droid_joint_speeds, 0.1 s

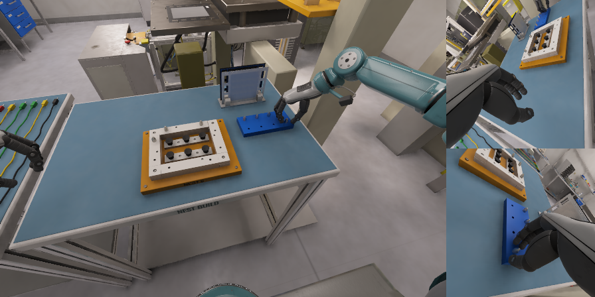R joints 83 58 -77 72 112 -62 -55, 575 -346 33, 1 1 -100, 50 87 2, 22, tips 15 28 124, 24 64 125, 6 66 125. L joints 119 85 -103 118 103 -56 -14, 450 320 136, 3 -3 -100, -70 71 -4, 29, tips 15 -25 124, 23 -69 125, 6 -69 126. Torso joints 256. Base. Head -14 50. Camera 164 -18 446, 63 -16 -76, -24 -97 0

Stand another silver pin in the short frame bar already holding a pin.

[0.00, 0.00, 0.00, 0.00, 0.00, 0.00, 0.00, 0.85, 0.000, 0.020, 0.000, 0.000, -0.025, 0.000, 0.000, -0.020, 0.000, 0.00, 0.00, 0.00, 0.00, 0.00, 0.00, 0.00, 0.69, 0.000, 0.000, 0.000, 0.000, 0.000, 0.000, 0.000, 0.000, 0.000, 0.000, 0.000, 0.000, 0.00, 0.00, 0.00]
